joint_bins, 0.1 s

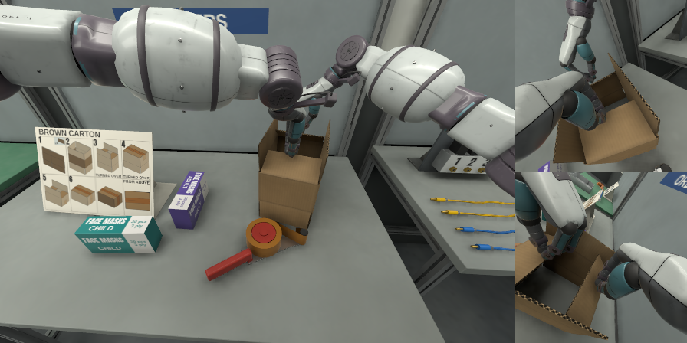R joints 116 36 -71 69 105 -76 -43, 883 -154 256, 0 0 -100, 27 96 0, 0, tips 20 56 151, 30 66 154, 6 61 153. L joints 140 24 -104 105 70 -62 75, 743 -106 254, -2 -6 -100, -96 27 0, 0, tips 19 -52 152, 26 -64 154, 6 -60 152. Torso joints 385. Base. Head 0 38. Camera 238 0 568, 79 0 -61, 0 -100 0

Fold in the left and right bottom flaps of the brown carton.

129 129 125 130 130 130 128 0 128 127 129 128 129 129 128 128 128 127 128 128 128 127 128 128 0 128 128 128 128 128 128 128 128 128 128 128 128 128 128 128
